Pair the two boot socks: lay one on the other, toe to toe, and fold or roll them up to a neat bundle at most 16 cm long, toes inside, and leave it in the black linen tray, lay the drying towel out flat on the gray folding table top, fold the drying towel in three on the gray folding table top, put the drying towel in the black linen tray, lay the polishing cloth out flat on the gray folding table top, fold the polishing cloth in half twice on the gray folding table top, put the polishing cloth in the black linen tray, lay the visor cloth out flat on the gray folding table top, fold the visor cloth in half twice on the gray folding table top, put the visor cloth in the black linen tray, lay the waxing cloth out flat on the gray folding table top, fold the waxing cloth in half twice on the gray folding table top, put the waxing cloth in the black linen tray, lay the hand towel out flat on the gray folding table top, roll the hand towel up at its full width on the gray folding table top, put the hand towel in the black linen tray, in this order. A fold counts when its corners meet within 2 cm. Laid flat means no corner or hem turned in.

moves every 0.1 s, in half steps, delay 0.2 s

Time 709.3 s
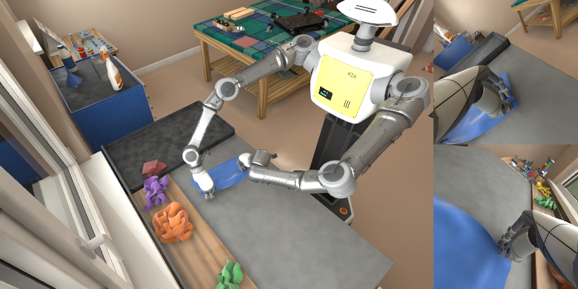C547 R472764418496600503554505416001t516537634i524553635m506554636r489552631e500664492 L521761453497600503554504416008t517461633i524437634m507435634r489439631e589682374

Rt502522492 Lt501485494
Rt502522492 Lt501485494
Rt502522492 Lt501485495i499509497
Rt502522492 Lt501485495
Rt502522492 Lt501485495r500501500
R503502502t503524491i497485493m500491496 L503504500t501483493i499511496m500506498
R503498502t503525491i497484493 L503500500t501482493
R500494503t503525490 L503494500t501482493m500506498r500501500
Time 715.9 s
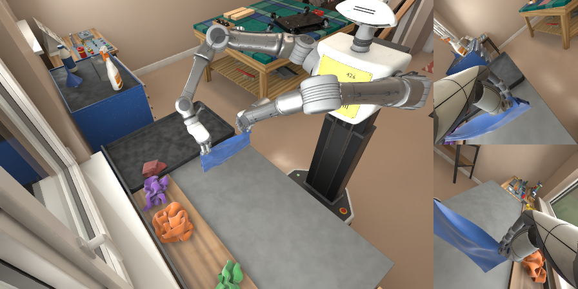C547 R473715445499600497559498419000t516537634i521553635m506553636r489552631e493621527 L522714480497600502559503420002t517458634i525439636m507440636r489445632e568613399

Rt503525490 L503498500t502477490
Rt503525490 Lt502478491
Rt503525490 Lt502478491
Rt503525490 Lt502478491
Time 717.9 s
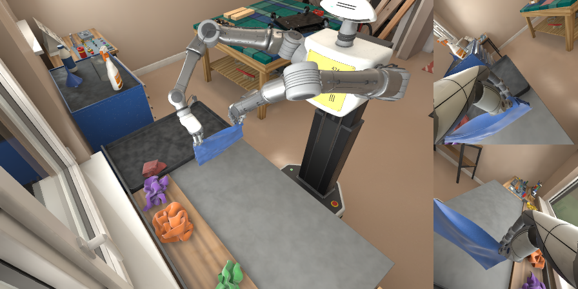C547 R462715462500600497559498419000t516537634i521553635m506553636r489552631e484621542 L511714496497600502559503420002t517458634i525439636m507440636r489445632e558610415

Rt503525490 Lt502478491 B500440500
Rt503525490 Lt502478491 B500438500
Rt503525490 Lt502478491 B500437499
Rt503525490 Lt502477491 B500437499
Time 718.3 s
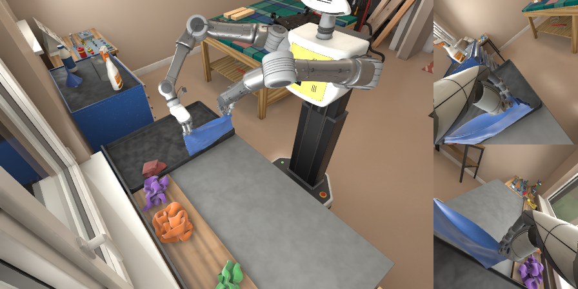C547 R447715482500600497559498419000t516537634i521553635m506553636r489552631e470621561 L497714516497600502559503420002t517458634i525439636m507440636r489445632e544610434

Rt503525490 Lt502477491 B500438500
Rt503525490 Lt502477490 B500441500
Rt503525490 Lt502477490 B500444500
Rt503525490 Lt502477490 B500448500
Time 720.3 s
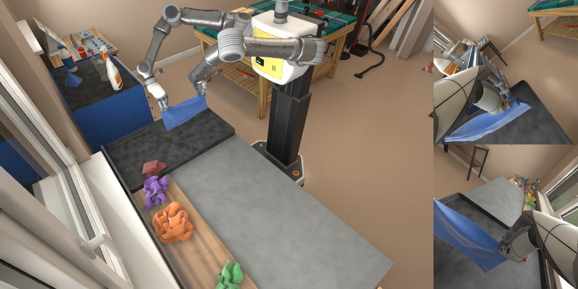C547 R413715529500600497559498419000t516537634i521553635m506553636r489552631e433621611 L462714564497600502559503420002t517457634i525439636m507440636r489445632e507610484

Rt503525490 Lt502477490
Rt503525490 Lt502477490
Rt503525490 Lt502477490
Rt503525490 Lt502477490
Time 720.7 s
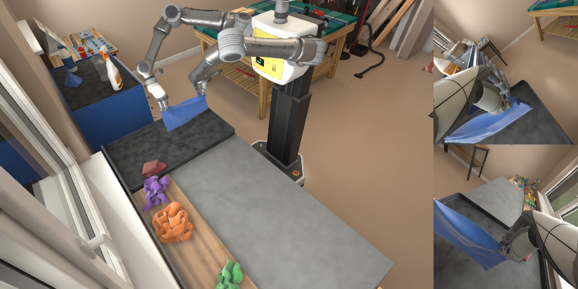C547 R413715529500600497559498419000t516537634i521553635m506553636r489552631e433621611 L462714564497600502559503420002t517457634i525439636m507440636r489445632e508610484

Rt503525490 Lt502477490
Rt503525490 Lt502477490
Rt503525490 Lt502477490
Rt503525490 Lt502477490
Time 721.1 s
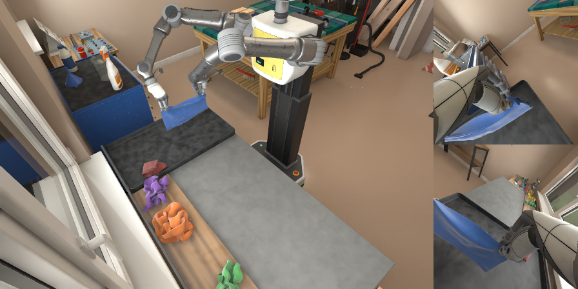C547 R413715529500600497559498419000t516537634i521553635m506553636r489552631e433621611 L462714564497600502559503420002t517457634i525439636m507440636r489445632e508610484

Rt503525490 Lt502477490
Rt503525490 Lt502477490
Rt503525490 Lt502477490
Rt503525490 Lt502477490
Rt503525490 Lt502477490
Rt503525490 Lt502477490
Rt503525490 Lt502477490
Rt503525490 Lt502477490
Rt503525490 Lt502477490
Rt503525490 Lt502477490
Rt503525490 Lt502477490
Rt503525490 Lt502477490
Rt503525490 Lt502477490
Rt503525490 Lt502477490
Rt503525490 Lt502477490
Rt503525490 Lt502477490
Rt503525490 Lt502477490
Rt503525490 Lt502477490
Rt503525490 Lt502477490
Rt503525490 Lt502477490
Rt503525490 Lt502477490
R503502500t503525490 L503502500t502477490
R501508498t503525490 L501510498t502477490
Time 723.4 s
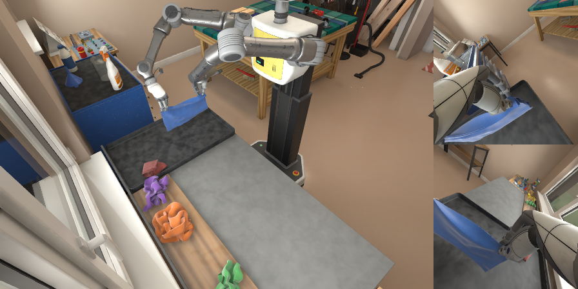C547 R413715529500600497559498419000t516537634i521553635m506553636r489552631e433621611 L462714564497600502559503420002t517457634i525439636m507440636r489445632e508610484

R499516494502500501500t503525490 L498518496t502477490
R497524493t503525490 L496526495t502477490e492530497
R496530492t503525490 L496530492t502477490
R496528492500500503500t503525490 L497530493498500499500t502477490
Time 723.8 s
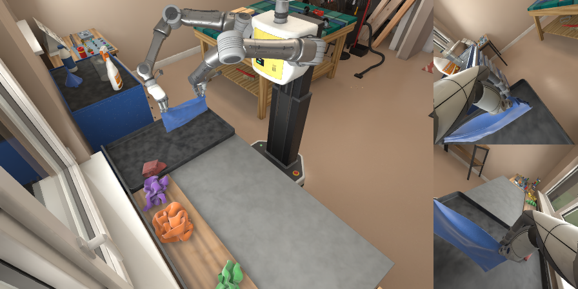C547 R412717529499600497559498419000t516537634i521553635m506553636r489552631e433622610 L462717563497600502559503420002t517457634i525439636m507440636r489445632e507612484

R500528493502500504500t503525490 L497528493t502477490e494530498
R501526491t503525490 L498526496t502477490
R504524491t503525490 L502524494t502477490
R506524487t503525490 L507526490t502477490
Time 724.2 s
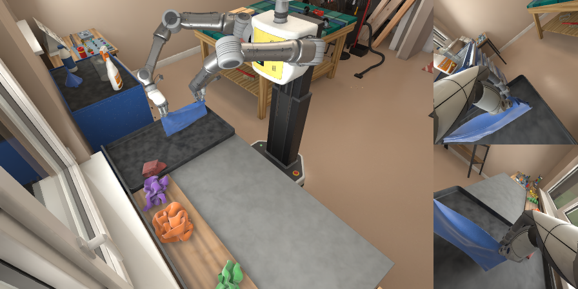C547 R411724527498600498559500419000t516537634i521553635m506553636r489552631e432627607 L460723562498600501559502419002t517457634i525439636m507440636r489445632e506617484

R510522482t503525490 L510524485t502477490
R514520480t503525490 L514522480t502477490
R516518477t503525490 L516518477t502477490
R519514477t503525490 L518516478t502477490
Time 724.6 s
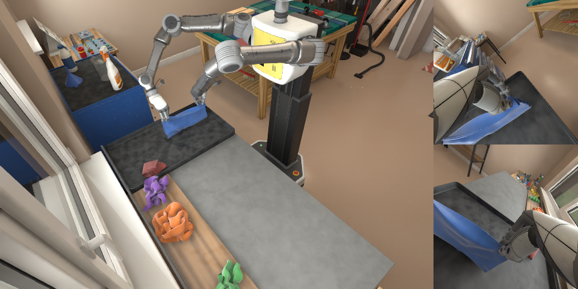C547 R412730524498600499559500419000t516537634i521553635m506553636r489552631e431631604 L461729559498600501559502420002t517457634i525439636m507440636r489445632e505621483

R519512477t503525490 L519512479t502477490
R520510475t503525490 L519510479t502477490
R520510475t503525490 L519508479t502477490
R520512475t503525490 L519510477t502477490
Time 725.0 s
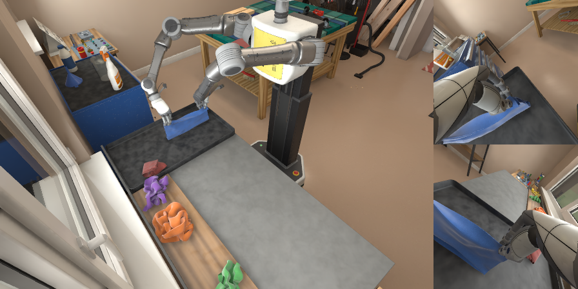C547 R415733519498600499559500419000t516537634i521553635m506553636r489552631e431634600 L464733555498600501559502420002t517457634i525439636m507440636r489445632e506623480

R521514478t503525490 L519512477t502477490
R521514478t503525490 L519514479t502477490
R519514479t503525490 L518516481t502477490e508520474
R518518478t503525490 L518518481t502477490
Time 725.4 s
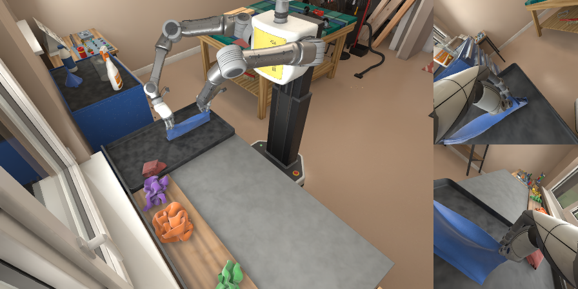C547 R419736514498600499559500419000t516537634i521553635m506553636r489552631e432636596 L468735550498600501559502420002t517457634i525439636m507440636r489445632e507623477

R517518480t503525490 L518518481t502477490
R517518480t503525490 L515518482t502477490
R517518480t503525490 L517518483t502477490
R517518480t503525490 L517518483t502477490
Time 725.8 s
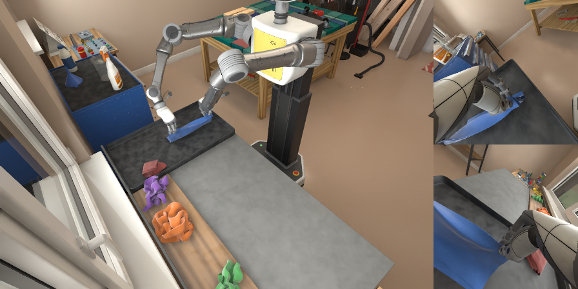C547 R422741510498600499559500419000t516537634i521553635m506553636r489552631e432639593 L471739546498600501559502419002t517457634i525439636m507440636r489445632e508626473

R517518480t503525490 L515518482t502477490
R518520481t503525490 L517518480t502477490
R518520481t503525490 L517518480t502477490
R517520480t503525490 L515518482t502477490
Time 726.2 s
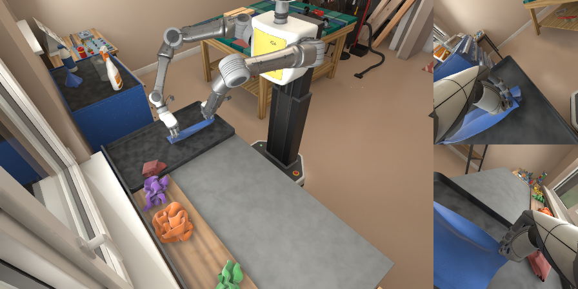C547 R425745506498600499559500419000t516537634i521553635m506553636r489552631e433643589 L473744542498600501559502419002t517457634i525439636m507440636r489445632e509629470

R515520482t503525490 L514518483t502477490
R515522482502500501500t503525490 L516520484t502477490
R515522482t503525490 L516520484t502477490
R515522482502500504500t503525490 L516520484502500501500t502477490
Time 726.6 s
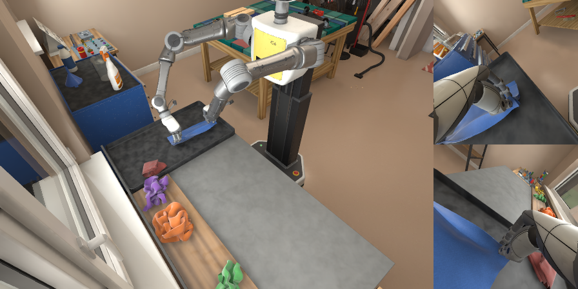C547 R428750502498600499559500419000t516537634i521553635m506553636r489552631e434647585 L476748538498600501559502420002t517457634i525439636m507440636r489445632e511633467

R517522483502500504500t503525490 L515522486503500502500t502477490
R515522482t503525490 L513522485503500502500t502477490
R514522483503500502500t503525490 L513522485503500502500t502477490
R514524483t503525490 L514522488503500502500t502477490
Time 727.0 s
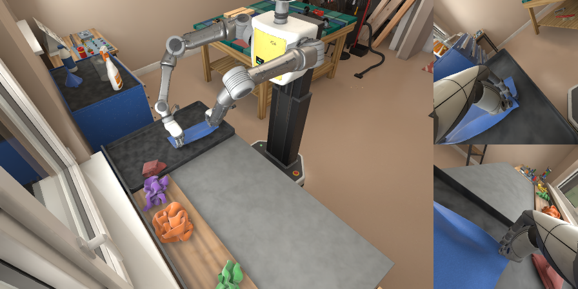C547 R431755498496600500559502419000t516537634i521553635m506553636r489552631e435650580 L479753535497600502559504419002t517457634i525439636m507440636r489445632e513638462

R512522486502500504500t503525490 L512518489503500502500t502477490
R510518492t503525490 L509514491t502477490
R505508496502500501500t503525490 L507508497500500503500t502477490
R503502500502500501500t503525490 L504502501t502477490
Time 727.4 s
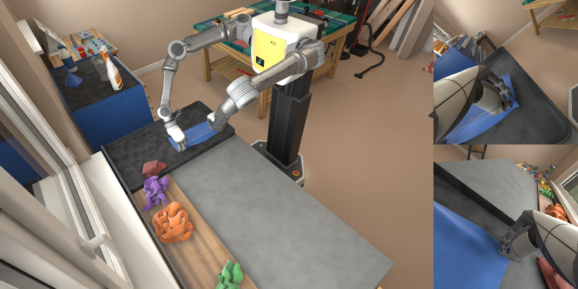C547 R433761495495600502559505419000t516537634i521553635m506553636r489552631e437654575 L481757532496600505559506420002t517457634i525439636m507440636r489445632e516645457

Rt503525490 Lt502477490
Rt503525490 Lt502477490
Rt503525490 Lt502477490
R503500500498500499500t503525490 L503500502498500499500t502477490
R504504501t503525490 L502506504495500497500t502477490
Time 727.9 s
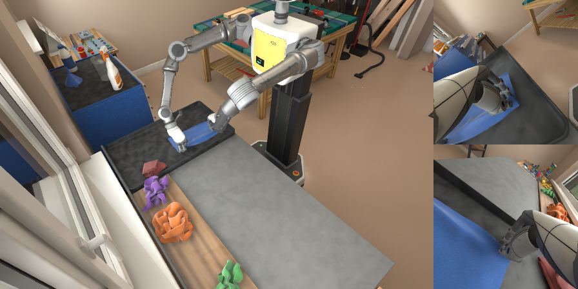C547 R433761494494600503559506419000t516537634i521553635m506553636r489552631e438655574 L481758532495600505559507420002t517457634i525439636m507440636r489445632e517647456

R503504502498500499500t503525490 L500506503495500497500t502477490
R502502501498500499500t503525490 L502502501t502477490
Rt503525490 Lt502477490
Rt503525490 Lt502477490
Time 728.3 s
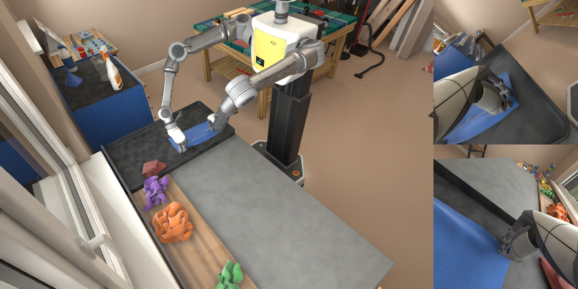C547 R433762494495600502559504419000t516537634i521553635m506553636r489552631e438656575 L481759532497600502559504419002t517457634i525439636m507440635r489445632e515646459

Rt503525490 Lt502477490
Rt503525490 Lt502477490
Rt503525490 Lt502477490
Rt503525490 L504502501t502477490
Rt503525490 Lt502477490
Rt503525490 L503500500t502477490
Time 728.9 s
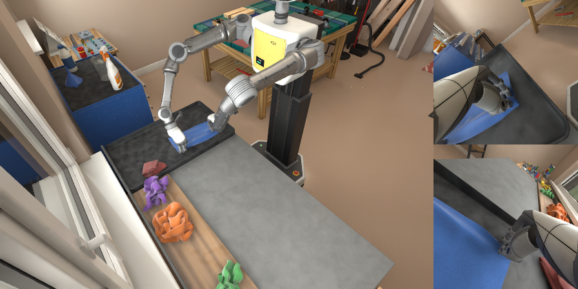C547 R433763494496600502559504419000t516537634i521553635m506553636r489552631e438657575 L481759532497600502559504419002t517457634i525439636m507440635r489445632e515645459

Rt503525490 Lt502477490
Rt503525490 Lt502477490
Rt503525490 Lt502477490
Rt503525490 Lt502477490
Rt503525490 Lt502477490
Rt503525490 Lt502477490
R504496498t502523492i500486494m500493496r500501500 L506500499t502480492i498513495m500507497r500499500
R507496493t501514496i502495497m500500498r500506501 L509500494t500491496i499506497m500501498r500494500
R509496491t500504499i503506500m500509501r500511501 L507500493t499504500i500497500m500495500r500492500
Rt500499500i504511501m500510500r500511500 L506500495t499508500i500494500m500494500r500492499
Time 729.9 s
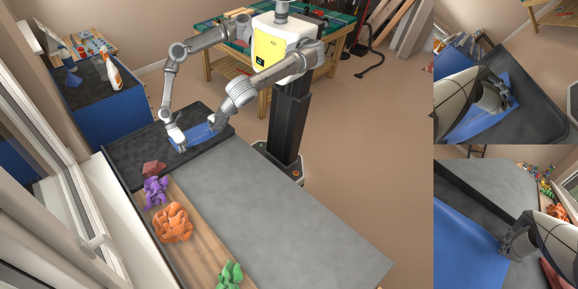C547 R433762494496600502559504419000t516537634i520553635m506553636r489552631e438657575 L481760532497600502559504419002t517457634i525439636m507440635r489445632e515646459

Ri503510500m500509499r500508500 Lt499509501i500494500m500494501r500492500
Rm500505499 Lt499507501i500495500
Ri501502500m500501500 Lt500502500i500498500m500499500
Ri500499500 Li500501500r500499500
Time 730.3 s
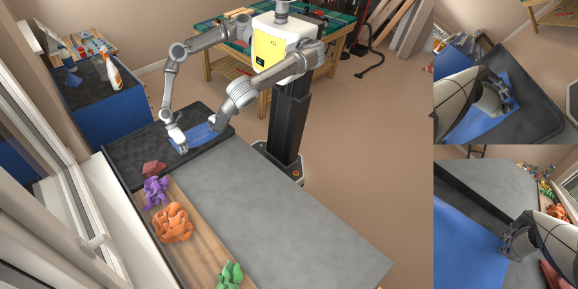C547 R434762493496600502559504419009t517538634i524563636m507563636r489563631e438657574 L482760531497600502559504419014t516464634i525434635m507434635r489436631e516646458

Lt500499500i500501500
hold
hold
L502498501
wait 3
